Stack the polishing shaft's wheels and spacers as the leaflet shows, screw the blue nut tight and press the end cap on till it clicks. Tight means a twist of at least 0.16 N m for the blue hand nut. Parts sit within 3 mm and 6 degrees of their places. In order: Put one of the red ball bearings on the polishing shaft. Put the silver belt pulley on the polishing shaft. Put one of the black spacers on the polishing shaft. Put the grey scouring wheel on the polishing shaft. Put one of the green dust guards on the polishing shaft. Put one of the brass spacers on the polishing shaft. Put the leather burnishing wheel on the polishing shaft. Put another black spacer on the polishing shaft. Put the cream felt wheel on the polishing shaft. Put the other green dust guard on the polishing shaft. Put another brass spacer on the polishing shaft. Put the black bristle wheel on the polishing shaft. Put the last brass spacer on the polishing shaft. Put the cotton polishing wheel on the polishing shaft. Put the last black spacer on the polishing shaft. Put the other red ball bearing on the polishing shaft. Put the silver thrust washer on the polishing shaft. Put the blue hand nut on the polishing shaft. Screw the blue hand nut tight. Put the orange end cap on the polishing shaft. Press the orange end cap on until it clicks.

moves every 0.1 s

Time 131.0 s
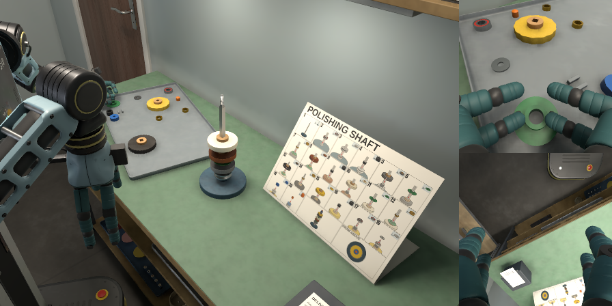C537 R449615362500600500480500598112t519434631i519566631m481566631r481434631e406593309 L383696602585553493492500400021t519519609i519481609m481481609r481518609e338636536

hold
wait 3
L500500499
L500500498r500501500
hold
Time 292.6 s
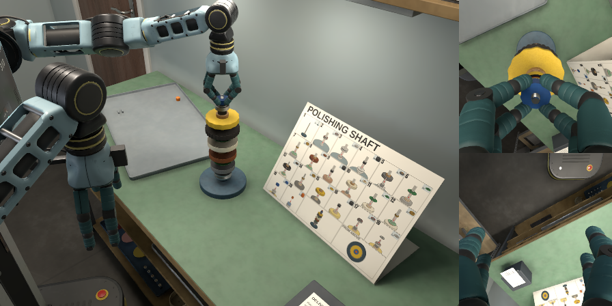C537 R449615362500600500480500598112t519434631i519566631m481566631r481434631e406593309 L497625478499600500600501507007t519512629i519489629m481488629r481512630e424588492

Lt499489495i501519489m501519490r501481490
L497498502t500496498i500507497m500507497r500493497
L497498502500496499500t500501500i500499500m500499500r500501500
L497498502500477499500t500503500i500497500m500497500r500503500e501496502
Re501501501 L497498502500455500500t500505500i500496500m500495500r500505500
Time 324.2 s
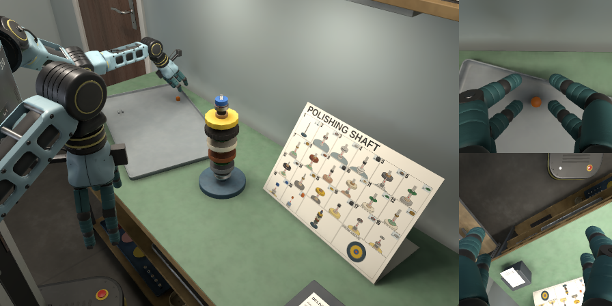C537 R449615362500600500480500598112t519434631i519566631m481566631r481434631e406593309 L449685613538587533566500425031t519523631i519477631m481476631r481524631e376630540

L499524498500492500500
L499526498500493500500
L500522499
L499517499
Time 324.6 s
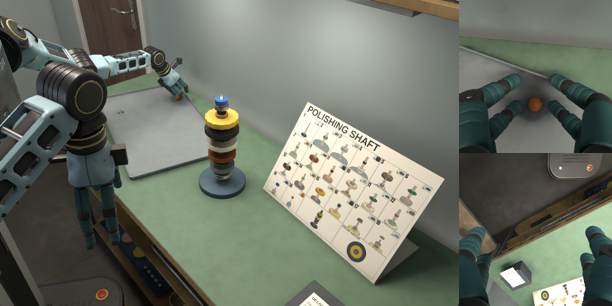C537 R449615362500600500480500598112t519434631i519566631m481566631r481434631e406593309 L449693613535587535571500430031t519523631i519477631m481476631r481524631e379630538

L499510499
hold
hold
hold
Lt500494500i500505500m500506500r500494500
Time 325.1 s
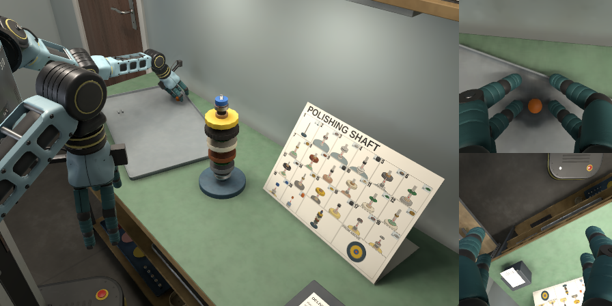C537 R449615362500600500480500598112t519434631i519566631m481566631r481434631e406593309 L449695613535587536571500430030t519523631i519477631m481476631r481524631e380630538

L499500500t500497500i500502500m500502500r500498500
Lt500495498i500507498m500507498r500493498
Lt500495500i500504500m500505500r500495500
hold
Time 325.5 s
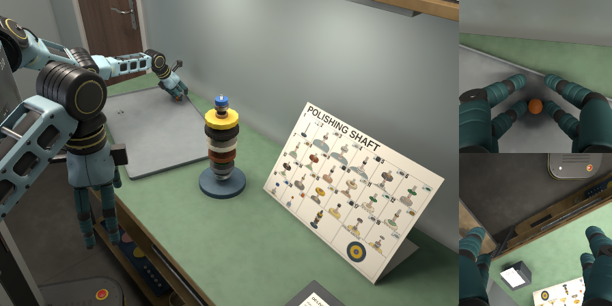C537 R449615362500600500480500598112t519434631i519566631m481566631r481434631e406593309 L449696613535587536571500430020t519517630i519482630m481482630r481518630e381630538

L499498499i500503501m500503501r500497501
Lt500496500i500503500m500504500r500496500
Li500504500m500504500r500496500
Lt500499499i500501499m500502499r500498499
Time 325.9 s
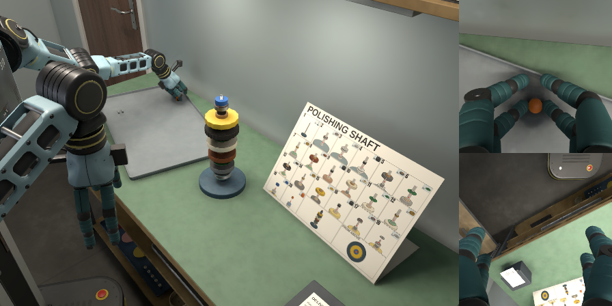C537 R449615362500600500480500598112t519434631i519566631m481566631r481434631e406593309 L449695613535587536571500430010t519512631i519486631m481484631r481516632e380630538

Lt500499499i500502499m500504498r500496498
Lt500501500i500500499m500502499r500498499
L499498499t500505501i500496501m500498500r500502500
Lt500508501i500493501m500495500r500505500
L499497499500498500500m500495500
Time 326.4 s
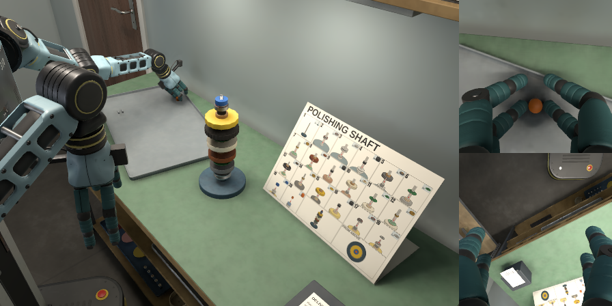C537 R449615362500600500480500598112t519434631i519566631m481566631r481434631e406593309 L449695613535587536571500430020t519518631i519482631m481482631r481518631e380630538

L499498500501492500500
L499498500501486500500
L499499500500481500500
L498499500500479500500
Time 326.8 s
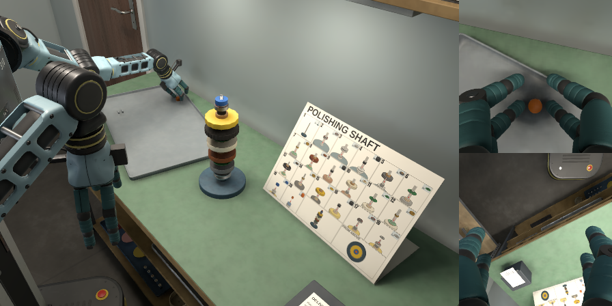C537 R449615362500600500480500598112t519434631i519566631m481566631r481434631e406593309 L449695614529587541582500442025t519520631i519479631m481479631r481520631e381630537

L498500500500478500500
L498501500501479500500
L498500500501485500500
hold
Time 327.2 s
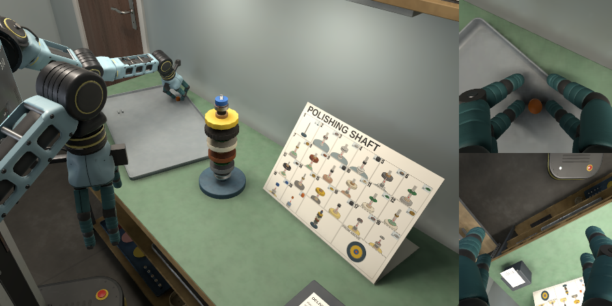C537 R449615362500600500480500598112t519434631i519566631m481566631r481434631e406593309 L448695614520586546592500460025t519520631i519479631m481479631r481521631e385629536

L499499499500497500500
hold
hold
L499500499t500494500i500505500m500505500r500495500
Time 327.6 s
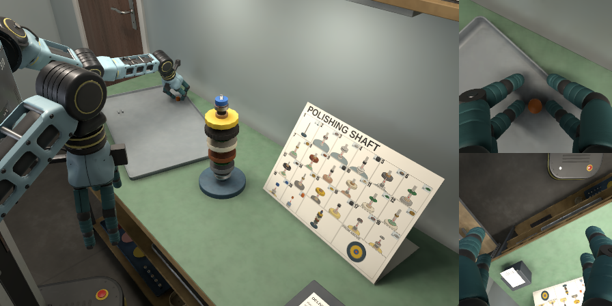C537 R449615362500600500480500598112t519434631i519566631m481566631r481434631e406593309 L448695614518586547593500463025t519520631i519479631m481479631r481521631e385629535

hold
Lt500494500r500495500
Lt500496500i500505500m500505500r500495500
Lt500499500i500502500m500502500r500498500
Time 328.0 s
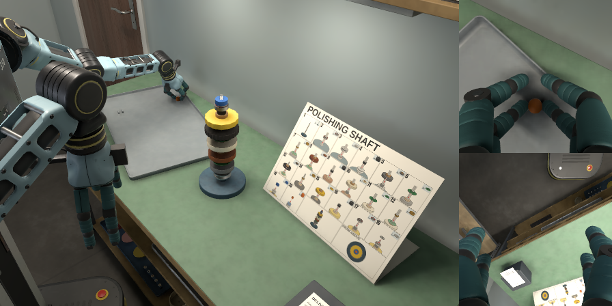C537 R449615362500600500480500598112t519434631i519566631m481566631r481434631e406593309 L448695614518586547593500463012t519513631i519485631m481484631r481516631e386629535

Lt500497498i500504498m500505498r500495498
Lt500494497i500508497m500510496r500490496
Lt500494497i500509496m500511495r500489495
Lm500510496
L499498499m500510496
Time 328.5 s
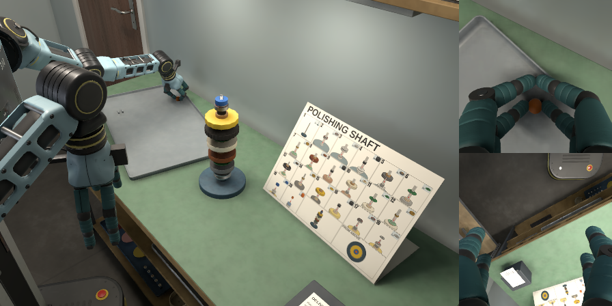C537 R449615362500600500480500598112t519434631i519566631m481566631r481434631e406593309 L448695614518586547593500463000t519508628i519493628m481485630r481514631e386629535

L499495499t500499500
L499490499i500501500
L499484500
L499478499500501500500
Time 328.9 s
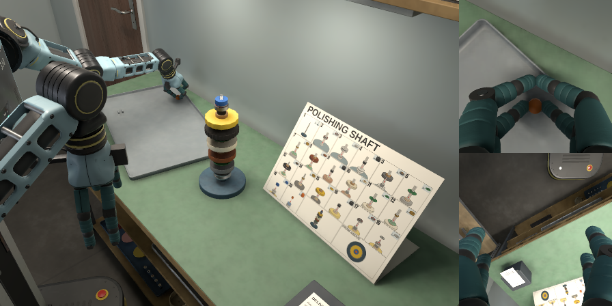C537 R449615362500600500480500598112t519434631i519566631m481566631r481434631e406593309 L448693614518586547593500463000t519507629i519493628m481485630r481514630e384630536

L499467493500506500500
L499457485500511500500e471510506
L499449474500517500500e464511507
L500446464500520500500e465508507
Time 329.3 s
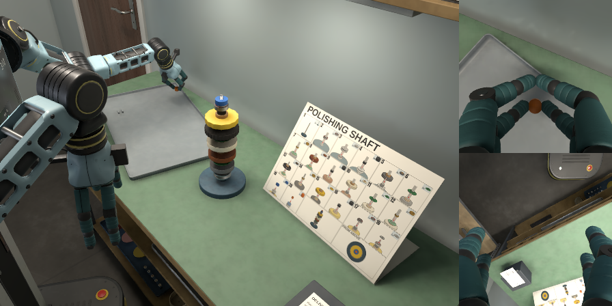C537 R449615362500600500480500598112t519434631i519566631m481566631r481434631e406593309 L448680610523586545589501454000t519507629i519493628m481485630r481514630e376633537

L502447457500522500500
L504450452500522500500
L506454448499522500500
L508457446499521499500
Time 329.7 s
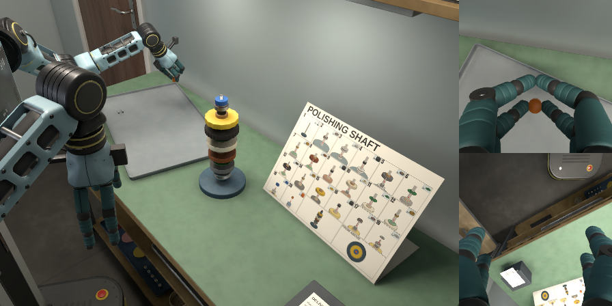C537 R449615362500600500480500598112t519434631i519566631m481566631r481434631e406593309 L450663594534586539574501433000t519507629i519493628m481485630r481514630e366635538

L510461444499521499500
L512464442500520499500e498499501
L514468440500520500500
L516470439500520499500
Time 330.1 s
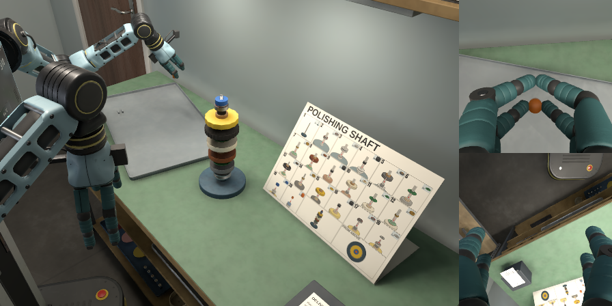C537 R449615362500600500480500598112t519434631i519566631m481566631r481434631e406593309 L454650575543585531557501418000t519507629i519493628m481485630r481514630e364636538

L519473439499521499500
L521475439499521499500
L524477439499522499500
L526479439499522499500
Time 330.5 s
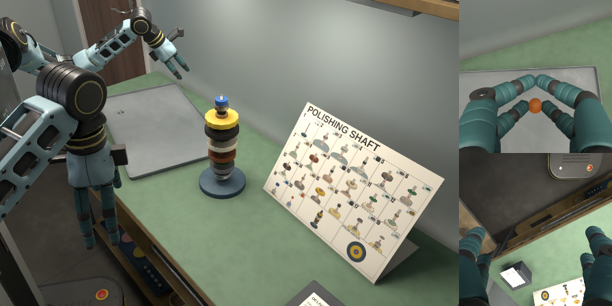C537 R449615362500600500480500598112t519434631i519566631m481566631r481434631e406593309 L461642554549585520536501407000t519507629i519493628m481485630r481514630e370636537

L528480439499522499500
L529480440500522499500
L531480440500523499500
L531480440499523500500
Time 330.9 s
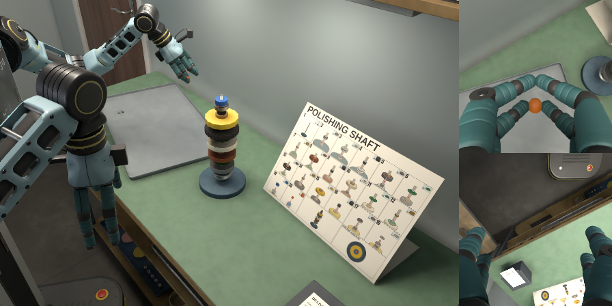C537 R449615362500600500480500598112t519434631i519566631m481566631r481434631e406593309 L472635534553585507511501401000t519507629i519493628m481485630r481514630e381634534

L531479441499523500500e540486486
L529479441499522500500
L528478440499521500500
L527477439499521500500
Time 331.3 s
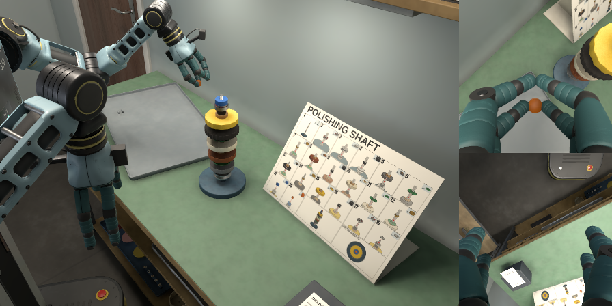C537 R449615362500600500480500598112t519434631i519566631m481566631r481434631e406593309 L482629513552585493486501401000t519507629i519493628m481485630r481514630e394629528

L526476439500520501500
L525476440500519501500
L523476440500518501500
L521476443500517501500
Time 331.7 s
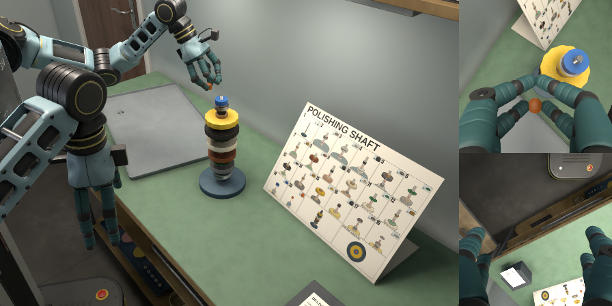C537 R450615362500600500480500598112t519434631i519566631m481566631r481434631e406593309 L491621493547586482464500407000t519507629i519493628m481485630r481514630e407622519

L516480453500514500500
L511484465500510500500
L506490480500506500500
L502495491
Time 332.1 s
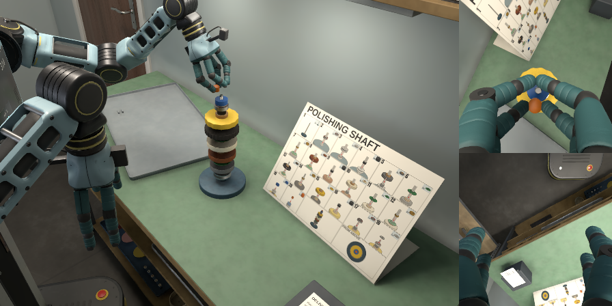C537 R450615362500600500480500598112t519434631i519566631m481566631r481434631e406593309 L496616479543587476452500412000t519507629i519493628m481485630r481514630e415615511

hold
hold
hold
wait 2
L498499502
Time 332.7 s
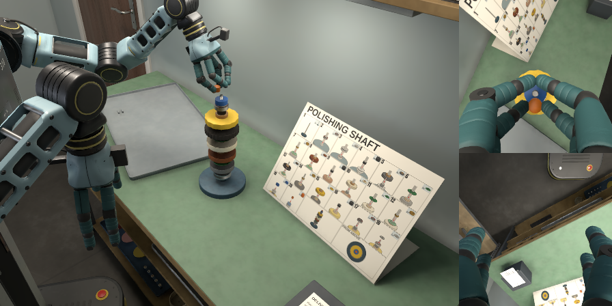C537 R449615362500600500480500598112t519434631i519566631m481566631r481434631e406593309 L496615478543587476451500413000t519507629i519493628m481485630r481514630e415615511

hold
hold
L498500502
hold
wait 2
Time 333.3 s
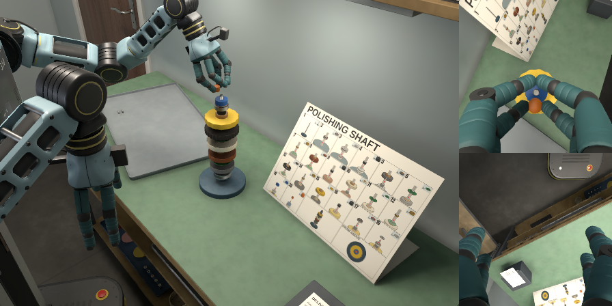C537 R449615362500600500480500598112t519434631i519566631m481566631r481434631e406593309 L496615479543587476451500413000t519507629i519493628m481485630r481514630e415615511

L501500499
L504500497
L506500495
L507501495
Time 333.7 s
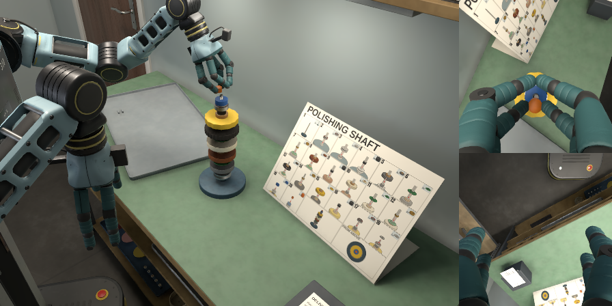C537 R449615362500600500480500598112t519434631i519566631m481566631r481434631e406593309 L498616478543587476451500413000t519507629i519493628m481485630r481514630e416614510

L505502496
L503503498
L500503500
L499503501
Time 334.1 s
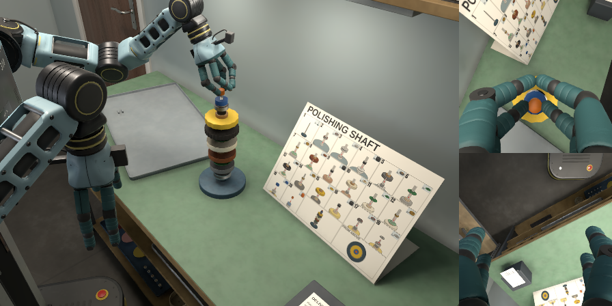C537 R449615362500600500480500598112t519434631i519566631m481566631r481434631e406593309 L499617476543587476451500413000t519507629i519493628m481485630r481514630e416614509

L499503501
L499504501
hold
hold
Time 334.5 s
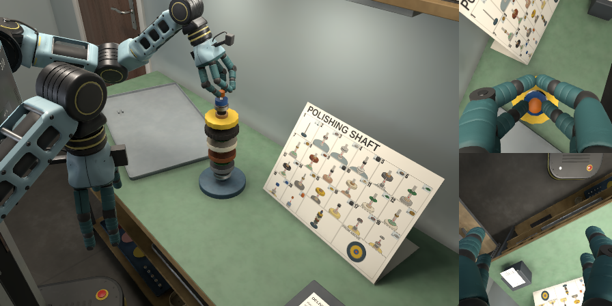C537 R450615362500600500480500598112t519434631i519566631m481566631r481434631e406593309 L499618476543587476451500413000t519507629i519493628m481485630r481514630e416614509

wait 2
L498500501t500493496i500512494m500520491r500480491
Lt500483490i500525483m500534479r500467479
L498502501t500478485i500531475m500541470r500459470
L499503501t500479486i500530476
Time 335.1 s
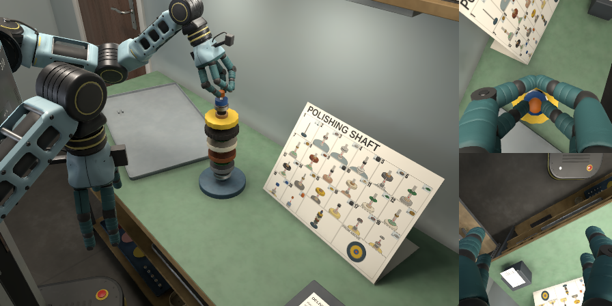C537 R449615362500600500480500598112t519434631i519566631m481566631r481434631e406593309 L499618477543587476451500413000t519505627i519496627m481486630r481513630e416615509

L499505501r500460470
L499505501t500480487
L498505500
L499505500
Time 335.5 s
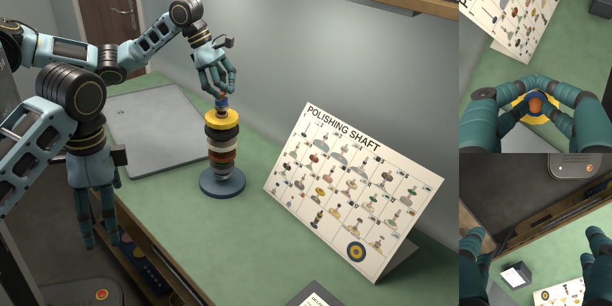C537 R449615362500600500480500598112t519434631i519566631m481566631r481434631e406593309 L499620477544587476451500413000t519505627i519496626m481486630r481513630e415616509

L499506500
L499506501
hold
L499505501
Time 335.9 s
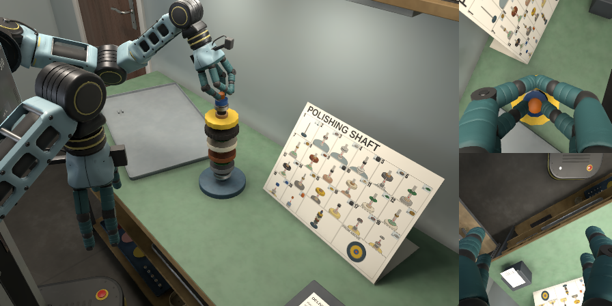C537 R449615362500600500480500598112t519434631i519566631m481566631r481434631e406593309 L499620477544587476451500413000t519505627i519496626m481487630r481513630e415616509

hold
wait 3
L499502501
L499499501
L499497500
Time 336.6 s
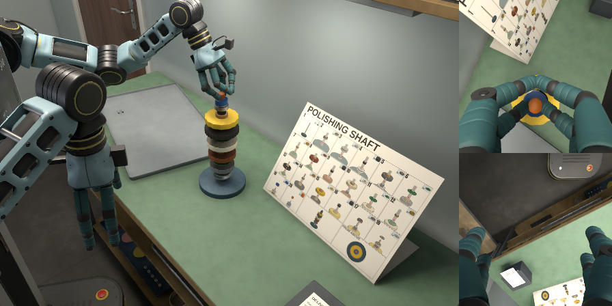C537 R449615362500600500480500598112t519434631i519566631m481566631r481434631e406593309 L499620477543587476451500413000t519505627i519496626m481487630r481513630e415616509

L499496500
L499494500
L499493501
hold
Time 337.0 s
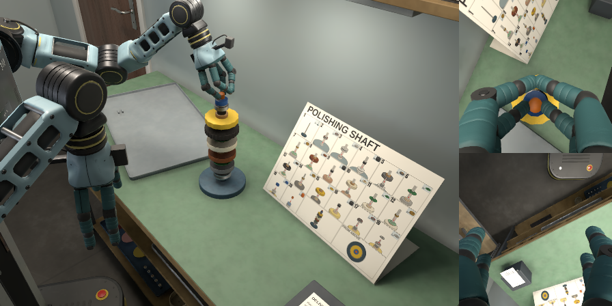C537 R450615362500600500480500598112t519434631i519566631m481566631r481434631e406593309 L499619477543587476451500413000t519505627i519496626m481487630r481513630e415616509

hold
hold
hold
hold
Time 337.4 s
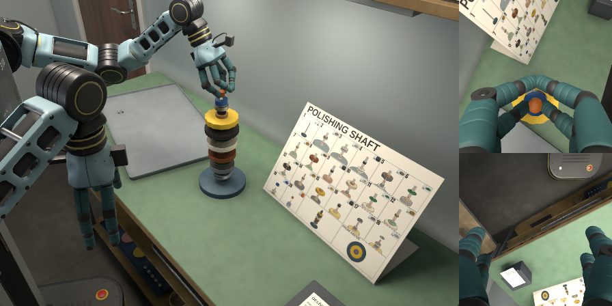C537 R449615362500600500480500598112t519434631i519566631m481566631r481434631e406593309 L499618477543587476451500413000t519505627i519496626m481487630r481513630e416615509

hold
hold
hold
L498498500
L498496500
